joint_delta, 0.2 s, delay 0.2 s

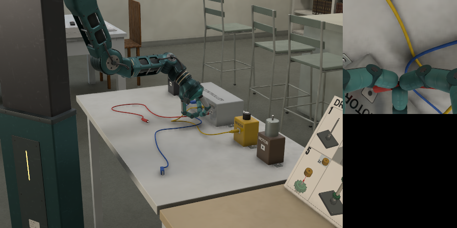R joints 24 13 74 -49 -67 -83, 467 -269 891, 27 -21 -94, 24 96 -15, 4, tips 0 -11 137, 8 4 135, -10 6 137. Torso joints 836. Base. Camera -1144 -1069 1538, 82 47 -34, 50 -87 0

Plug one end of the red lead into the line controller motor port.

R500499500500500500498t500501499i501500501m501499499 B500500500
